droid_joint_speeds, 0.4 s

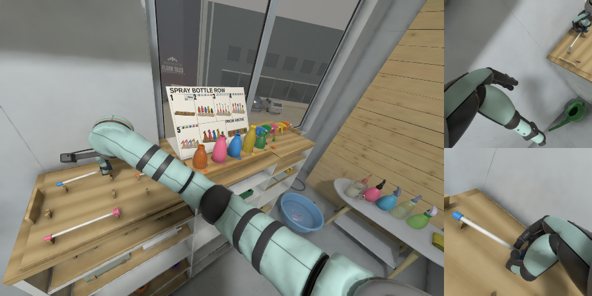R joints 85 12 -27 68 59 -100 74, 681 52 52, -1 20 -98, 99 12 1, 0, tips 15 30 90, 16 44 92, 5 36 57. L joints 34 112 34 103 150 -122 74, 411 374 335, 0 0 -100, -100 0 0, 81, tips 13 10 103, 18 -89 104, 3 -90 105. Torso joints 131. Base. Head -31 19. Camera 226 -46 415, 68 -49 -54, -50 -85 15

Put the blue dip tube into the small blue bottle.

[-0.25, 0.34, -0.08, 1.27, 0.36, -0.86, 0.23, 1.00, -0.002, -0.003, -0.001, -0.001, 0.003, 0.001, 0.000, 0.000, 0.000, 0.00, 0.00, 0.00, 0.00, 0.00, 0.00, 0.00, 0.00, 0.000, 0.000, 0.000, 0.000, 0.000, 0.000, 0.000, 0.000, 0.000, -0.001, 0.000, 0.000, 0.000, 0.00, 0.00]
